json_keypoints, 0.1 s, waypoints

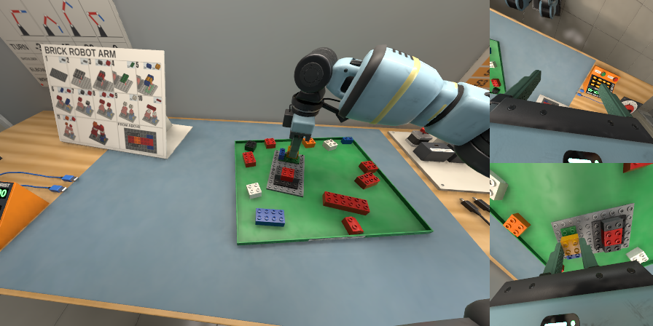R 593 -183 53, 0 0 -100, -94 35 0, 30. L 333 350 319, 0 0 -100, 0 100 0, 110. Base. Head -5 45. Camera 243 -7 363, 70 -6 -71, -9 -100 0
{"right": {"points": [593.0, -182.9, 173.3, 617.0, -191.7, 53.4, 569.8, -174.0, 53.2]}, "left": {"points": [333.4, 349.6, 439.4, 333.4, 414.6, 319.4, 333.5, 284.6, 319.4]}, "base": [0.0, 0.0, 0.000], "head": [-0.091, 0.790]}

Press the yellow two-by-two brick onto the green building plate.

{"right": {"points": [593.2, -182.8, 170.3, 603.5, -186.6, 50.3, 583.4, -179.0, 50.3]}, "left": {"points": [333.5, 349.7, 439.2, 333.4, 414.7, 319.2, 333.6, 284.7, 319.2]}, "base": [0.0, 0.0, -0.001], "head": [-0.084, 0.785]}
